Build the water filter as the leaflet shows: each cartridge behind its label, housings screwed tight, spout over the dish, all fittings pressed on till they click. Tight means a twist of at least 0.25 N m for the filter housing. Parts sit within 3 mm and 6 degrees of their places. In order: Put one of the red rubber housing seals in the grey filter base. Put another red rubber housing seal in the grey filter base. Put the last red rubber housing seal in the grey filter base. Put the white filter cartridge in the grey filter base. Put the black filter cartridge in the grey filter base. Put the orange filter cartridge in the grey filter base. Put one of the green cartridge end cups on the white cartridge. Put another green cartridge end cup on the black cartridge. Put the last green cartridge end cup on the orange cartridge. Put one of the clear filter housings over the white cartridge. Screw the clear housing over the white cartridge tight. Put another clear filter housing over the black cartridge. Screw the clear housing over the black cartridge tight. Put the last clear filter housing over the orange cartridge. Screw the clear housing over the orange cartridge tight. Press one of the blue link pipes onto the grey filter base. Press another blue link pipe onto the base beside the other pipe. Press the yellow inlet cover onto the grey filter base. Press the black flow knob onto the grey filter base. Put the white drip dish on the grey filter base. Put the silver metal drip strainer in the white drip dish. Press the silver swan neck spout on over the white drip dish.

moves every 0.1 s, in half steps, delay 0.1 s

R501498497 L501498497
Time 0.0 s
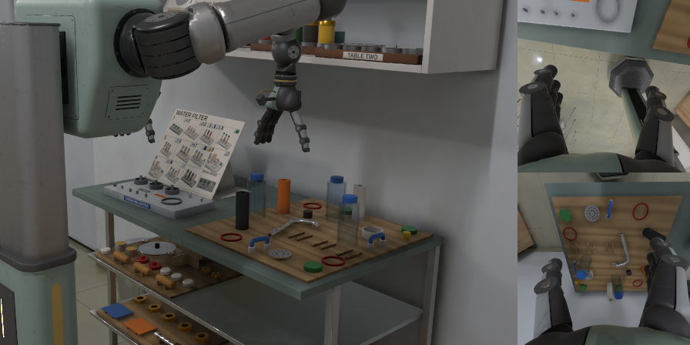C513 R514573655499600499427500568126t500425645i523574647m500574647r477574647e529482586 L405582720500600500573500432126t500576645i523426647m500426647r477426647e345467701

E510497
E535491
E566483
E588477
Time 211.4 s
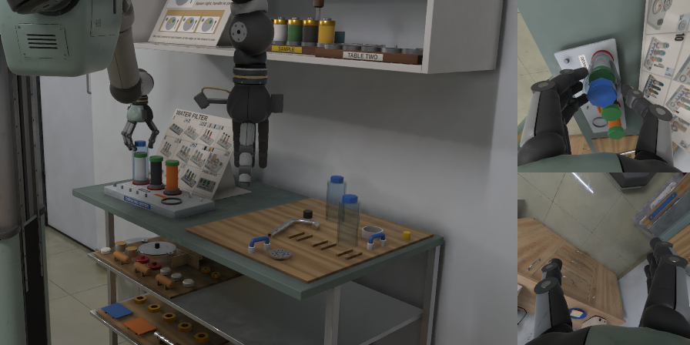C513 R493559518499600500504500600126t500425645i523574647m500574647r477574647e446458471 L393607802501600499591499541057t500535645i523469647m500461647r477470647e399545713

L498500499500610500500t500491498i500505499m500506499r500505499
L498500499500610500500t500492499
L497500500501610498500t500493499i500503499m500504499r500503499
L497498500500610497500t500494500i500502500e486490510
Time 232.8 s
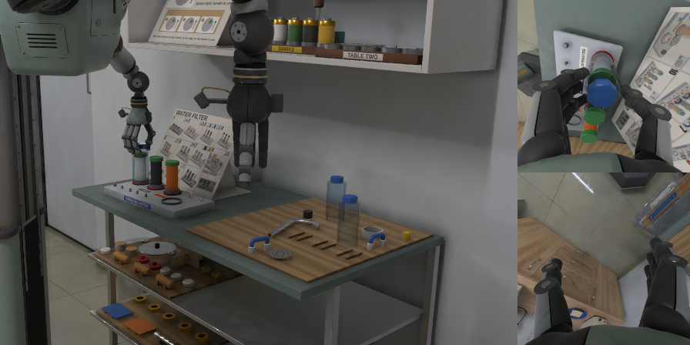C513 R493559519499600500504500600126t500425645i523574647m500574647r477574647e446458471 L392609803501600501560499580053t500534645i523470646m500463647r477471646e380515733

L498498499501522498500
L498496499501524498500
L498496499501524498500
L498498499500524500500
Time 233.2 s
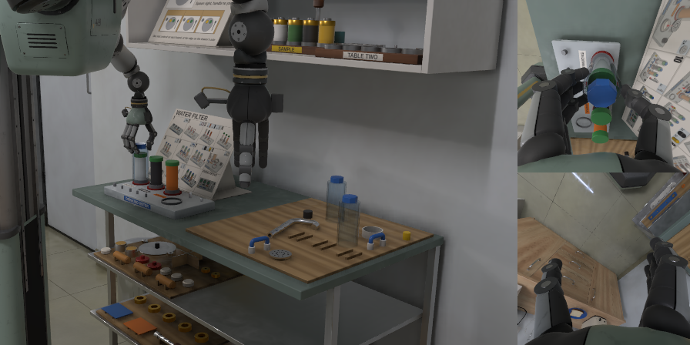C513 R493559519499600500504500600126t500425645i523574647m500574647r477574647e446458471 L392609803501600501572499569053t500533645i523470646m500463647r477471646e380514734

L498496499500524500500
L498496499501520498500
L498498499500500500500
hold
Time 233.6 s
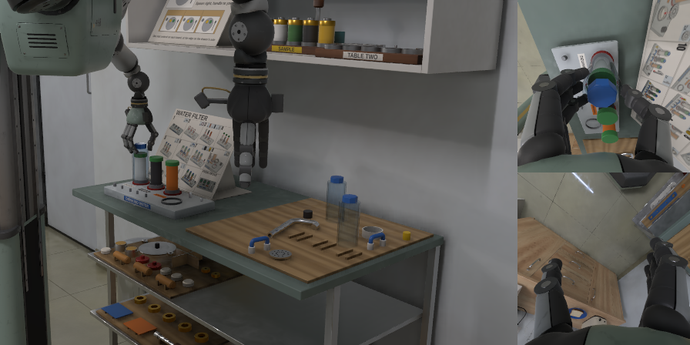C513 R493559519499600500504500600126t500425645i523574647m500574647r477574647e446458471 L392609803501600500580499559053t500533645i523470646m500463647r477471646e381513734

L498498499500498500500
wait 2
Lt500481495i500508498m500516497r500508498
Lt500492498i500504499m500507499r500504499
Lt500501500i500499500m500500501r500499500
Lm500499500
Lt500501500i500499500
L497498498i500499500m500500499r500499500
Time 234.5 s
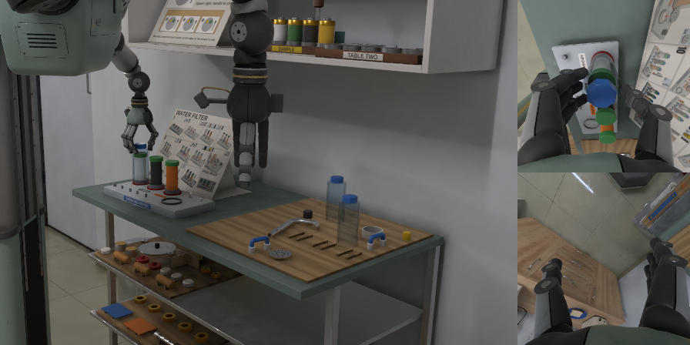C513 R493559519499600500504500600126t500425645i523574647m500574647r477574647e446458471 L392609803501600500579499562057t500535645i523469646m500460647r477469646e381513734

Lt500502500i500498500m500499500r500498500
Lt500506500i500493500m500495500r500493500
Lt500511500i500487500m500491500r500487500
Lt500509500i500488500r500488500
Li500493500m500496499r500493500
Lm500500499
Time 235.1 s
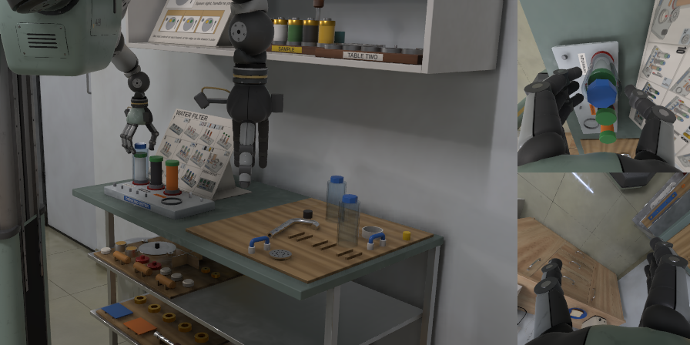C513 R493559519499600500504500600126t500425645i523574647m500574647r477574647e446458471 L392609803501600500579499562069t500542645i523461646m500455647r477461646e381513734

Lm500502499
Lm500503500
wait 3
Le499512494
L498496499e498522489
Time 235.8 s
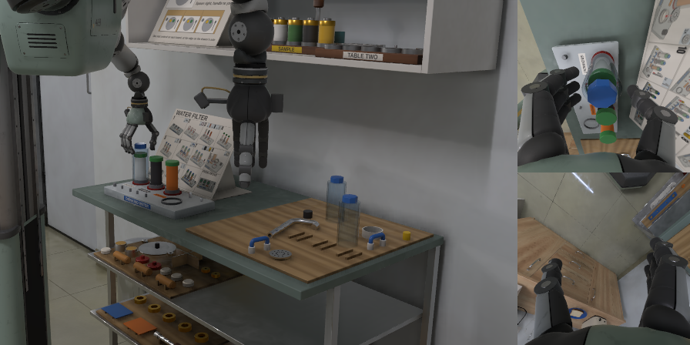C513 R493559519499600500504500600126t500425645i523574647m500574647r477574647e446458471 L392609803501600500579499561072t500545645i523456646m500456647r477456646e381513734

Le497524488
Le498524486
Le499528484
Le500530483
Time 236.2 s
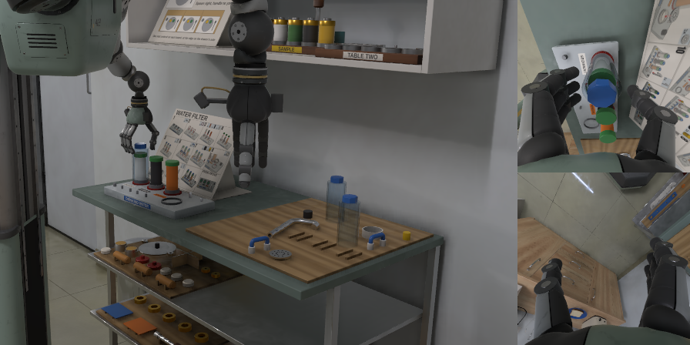C513 R493559519499600500504500600126t500425645i523574647m500574647r477574647e446458471 L392609802501600500579499562072t500546645i523456646m500456647r477456646e380518732

L497498500e501532481
L496498499e505536479
Le504528483
hold
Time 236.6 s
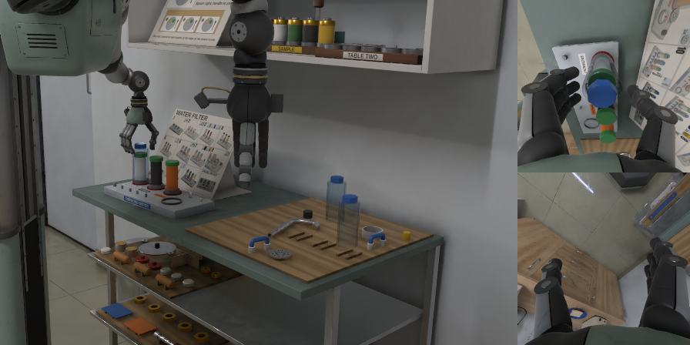C513 R493559519499600500504500600126t500425645i523574647m500574647r477574647e446458471 L392609803501600500579499562072t500546645i523456646m500456647r477456646e381525728

hold
L498476499t500501500i500499500m500499500r500499500
L496456499502500501500
L495454504
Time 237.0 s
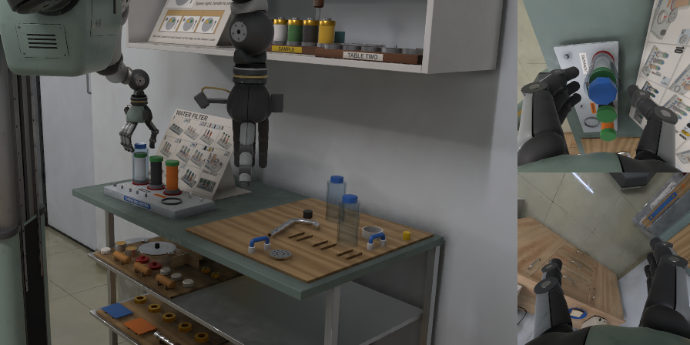C513 R493559519499600500504500600126t500425645i523574647m500574647r477574647e446458471 L392606803501600500579499561073t500546645i523456646m500455647r477456646e381526727

L489466505502498501500
L482476512508498503500
L474484516513500507500
L474490509520498507500
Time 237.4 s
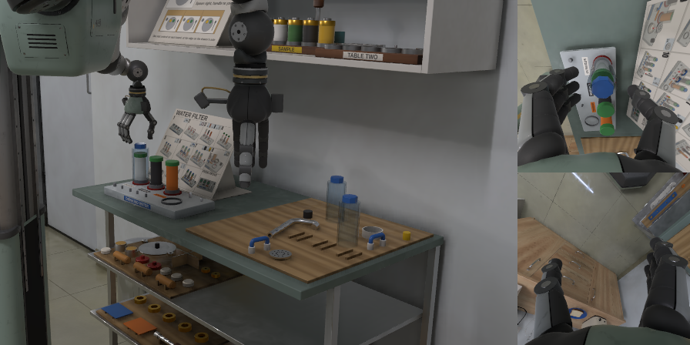C513 R493559519499600500504500600126t500425645i523574647m500574647r477574647e446458471 L389599805499600505578498562073t500546645i523456646m500455647r477456646e380525728

L485492497525498503500
L503494478528498498500e477578422
L524490463532496496500
L542488449531494495500
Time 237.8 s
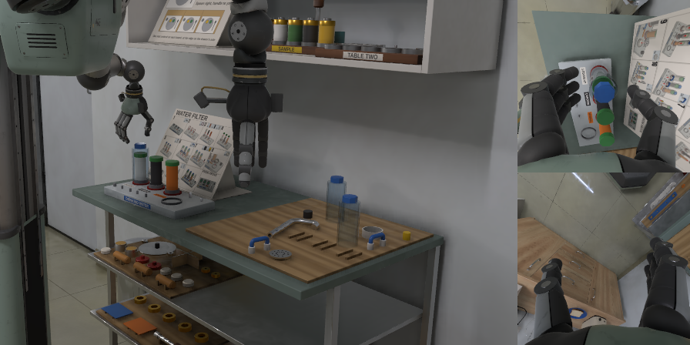C513 R493559519499600500504500600126t500425645i523574647m500574647r477574647e446458471 L388598804497597523577487562073t500546645i523456646m500455647r477456646e374536717

L553486442529494491500
L552486448521496491500
L543488457516496492500e505538437
L525492476e506524465
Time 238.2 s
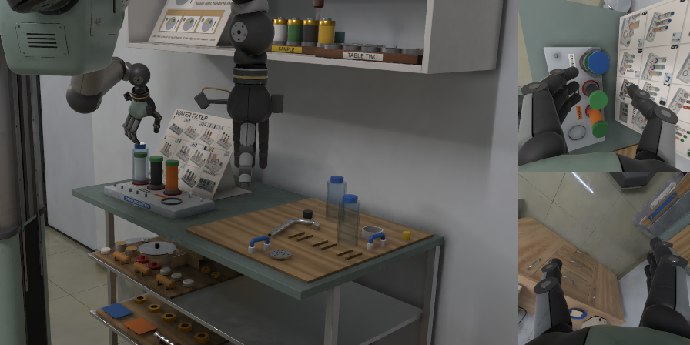C513 R493559518499600500504500600126t500425645i523574647m500574647r477574647e446458471 L398595794500592540574473561073t500546645i523456646m500455647r477456646e373551697

Le504508488
hold
hold
hold
